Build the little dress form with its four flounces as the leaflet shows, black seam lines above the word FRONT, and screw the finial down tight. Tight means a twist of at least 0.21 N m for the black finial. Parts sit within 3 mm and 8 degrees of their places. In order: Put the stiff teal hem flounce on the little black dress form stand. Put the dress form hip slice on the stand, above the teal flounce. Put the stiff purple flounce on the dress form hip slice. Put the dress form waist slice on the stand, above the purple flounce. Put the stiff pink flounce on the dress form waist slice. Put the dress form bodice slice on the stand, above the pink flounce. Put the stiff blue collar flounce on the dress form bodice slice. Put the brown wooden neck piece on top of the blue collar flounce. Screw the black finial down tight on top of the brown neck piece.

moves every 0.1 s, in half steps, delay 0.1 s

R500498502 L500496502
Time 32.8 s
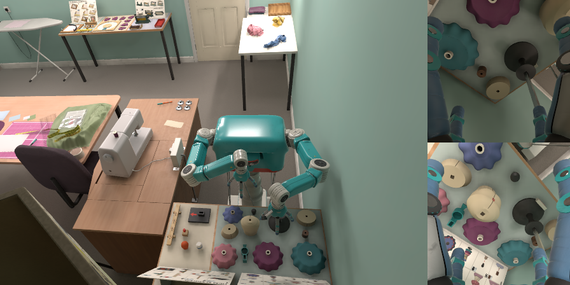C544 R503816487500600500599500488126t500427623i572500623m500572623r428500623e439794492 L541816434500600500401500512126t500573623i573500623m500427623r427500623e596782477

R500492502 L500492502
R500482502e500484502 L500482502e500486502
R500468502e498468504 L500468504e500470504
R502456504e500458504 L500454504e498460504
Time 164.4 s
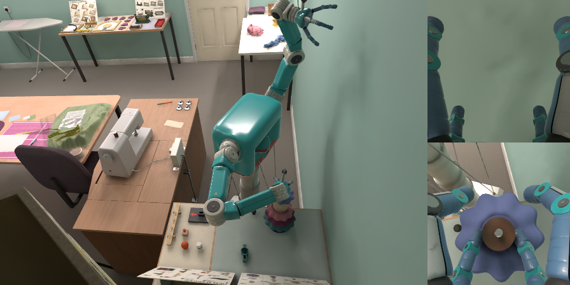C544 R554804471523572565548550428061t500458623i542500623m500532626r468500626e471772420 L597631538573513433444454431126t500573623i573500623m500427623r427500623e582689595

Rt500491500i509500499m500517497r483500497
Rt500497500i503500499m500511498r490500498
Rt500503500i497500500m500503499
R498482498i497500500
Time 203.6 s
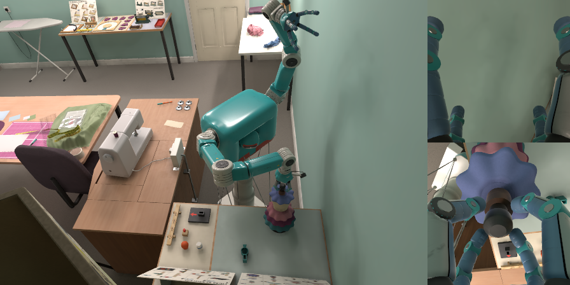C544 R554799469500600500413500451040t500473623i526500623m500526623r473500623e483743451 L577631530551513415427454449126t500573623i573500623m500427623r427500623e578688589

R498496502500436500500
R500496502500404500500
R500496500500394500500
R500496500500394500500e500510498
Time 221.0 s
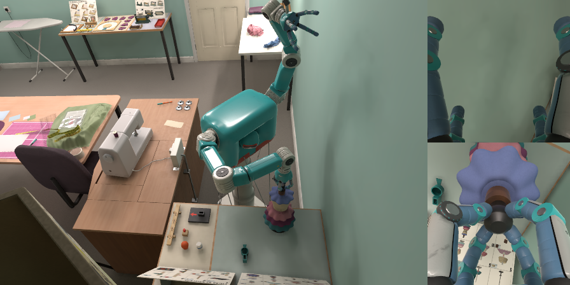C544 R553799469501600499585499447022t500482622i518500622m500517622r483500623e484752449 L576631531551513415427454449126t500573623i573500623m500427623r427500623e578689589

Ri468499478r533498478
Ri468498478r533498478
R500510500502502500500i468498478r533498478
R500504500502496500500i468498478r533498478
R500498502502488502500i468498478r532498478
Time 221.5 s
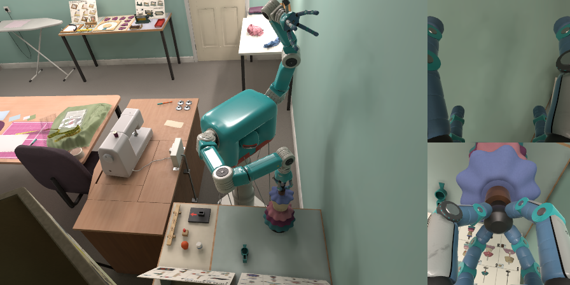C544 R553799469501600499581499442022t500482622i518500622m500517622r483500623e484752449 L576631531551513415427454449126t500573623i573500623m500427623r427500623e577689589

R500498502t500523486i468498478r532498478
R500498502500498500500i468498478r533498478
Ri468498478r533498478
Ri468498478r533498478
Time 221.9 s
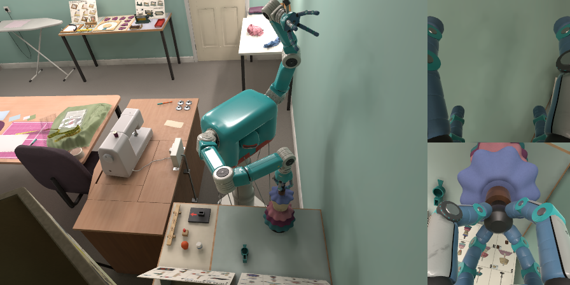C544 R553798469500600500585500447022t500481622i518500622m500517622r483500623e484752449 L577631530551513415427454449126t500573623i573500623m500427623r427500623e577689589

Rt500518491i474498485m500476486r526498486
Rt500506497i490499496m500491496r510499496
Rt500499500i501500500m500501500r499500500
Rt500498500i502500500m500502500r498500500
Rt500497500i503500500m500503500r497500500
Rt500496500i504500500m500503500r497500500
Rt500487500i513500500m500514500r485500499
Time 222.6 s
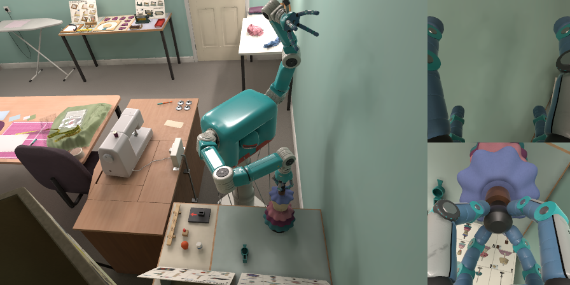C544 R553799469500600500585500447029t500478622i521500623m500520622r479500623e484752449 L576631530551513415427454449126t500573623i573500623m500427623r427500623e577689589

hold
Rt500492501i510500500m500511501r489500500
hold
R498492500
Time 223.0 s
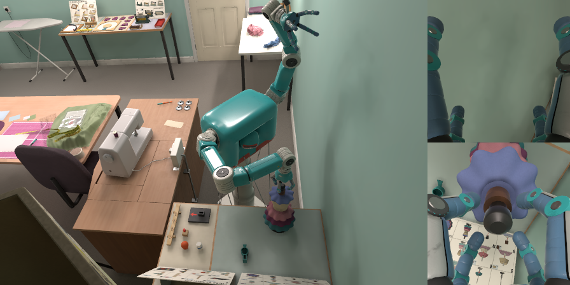C544 R553799469500600500585500447053t500466623i533500623m500533623r466500623e484752449 L577631530551513415427454449126t500573623i573500623m500427623r427500623e577689589

R496468502m500501500
R488444508
R459446525
R431462541e448472493
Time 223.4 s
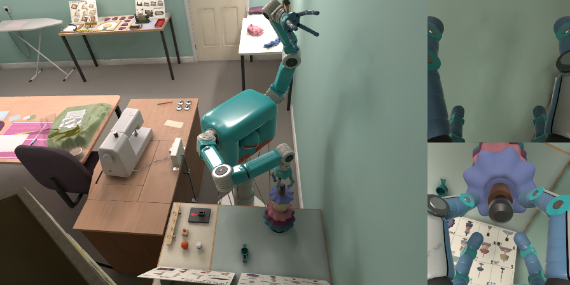C544 R551792470500600500585500447055t500466623i535500623m500534623r465500623e484749449 L577631530551513415427454449126t500573623i573500623m500427623r427500623e577689589

R415476546t500499500
R411484548
R419486546
R431488541
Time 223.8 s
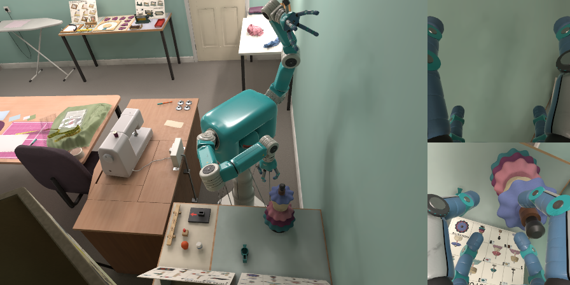C544 R533787480500600500585500447056t500465623i535500623m500534623r465500623e471745447 L576631530551513415427454449126t500573623i573500623m500427623r427500623e577689589

R453490527
R474494513
R490494506
R498496502
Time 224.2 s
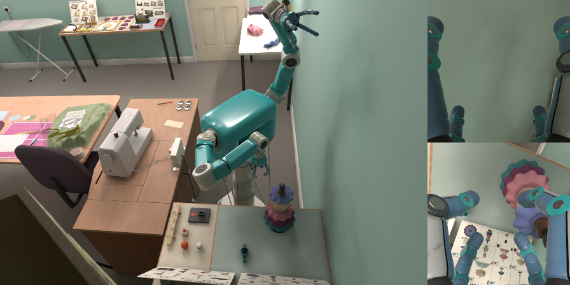C544 R525786485500600500585500447056t500465623i535500623m500534623r465500623e464743447 L576631530551513415427454449126t500573623i573500623m500427623r427500623e577689589

hold
hold
hold
hold
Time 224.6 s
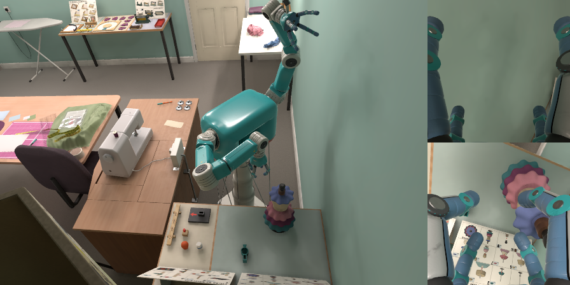C544 R525786485500600500585500447056t500465623i535500623m500534623r465500623e464743447 L576631530551513415427454449126t500573623i573500623m500427623r427500623e577689589

hold
R500498500
hold
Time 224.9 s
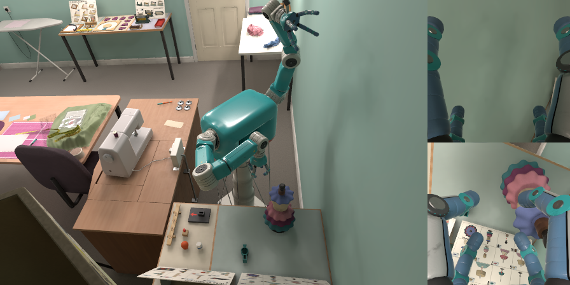C544 R525786485500600500585500447056t500465623i535500623m500534623r465500623e464743447 L577631530551513415427454449126t500573623i573500623m500427623r427500623e577689589

hold
hold
hold
hold
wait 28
done
